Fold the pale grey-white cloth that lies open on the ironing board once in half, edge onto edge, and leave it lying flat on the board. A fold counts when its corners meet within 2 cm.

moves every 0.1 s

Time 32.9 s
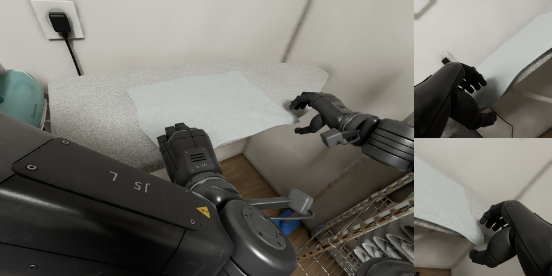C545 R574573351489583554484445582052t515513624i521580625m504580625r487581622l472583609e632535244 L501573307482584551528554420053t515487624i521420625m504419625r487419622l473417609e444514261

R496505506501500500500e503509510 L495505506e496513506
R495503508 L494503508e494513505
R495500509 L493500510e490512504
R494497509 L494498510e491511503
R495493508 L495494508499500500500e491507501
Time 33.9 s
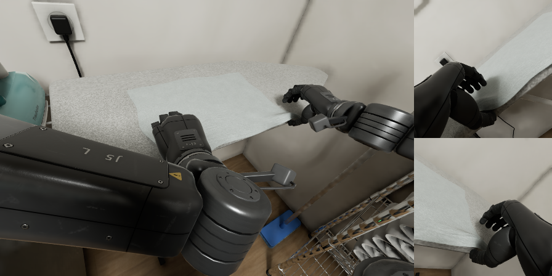C544 R570571358490585552483447583052t515513624i521580625m504580625r487581622l472583609e632535254 L497572314483586548528551419053t515487624i521420625m504419625r487419622l473417609e436522263

hold
hold
R501499496t500495500i500505500m500505500r500505500l500505500 L501499496502500500500t500505500i500494500m500494500r500494500l500494500
R503500493501500500500t500494500i500506500m500506500r500506500l501503500 L503500494503500501500
R504503492503500500500 L504503492504500501500l500497500
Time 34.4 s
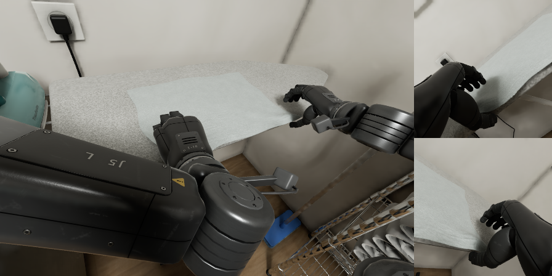C544 R571572356490585552484447583062t515509625i521585625m504585625r487586622l473587609e632535252 L498572313482585550528553420062t515491624i521414626m504414625r487414622l472411609e437522263

R504506492504500501500l500502500 L503506493504500501500e507510505
R503508494504500501500 L502509494504500501500e506516507
R501509496503500501500 L501511496503500501500l500499500e503519508
R499507499 L500508499502500501500e503513505
R497508502501500500500 L497508502501500501500e500513504
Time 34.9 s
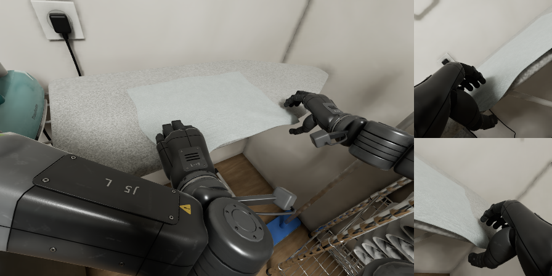C544 R572576355488582556484443580064t515507624i521586625m504586625r487587622l472589609e633540248 L499576311481582554527557423064t515492624i521414625m504414625r487414622l472411609e439528266

R495503506 L495503506e498509502
R495501508 L494501508e495506501
R495498507 L495498507e496502500
R497496504 L497496504e499498499
R499492501 L499493501
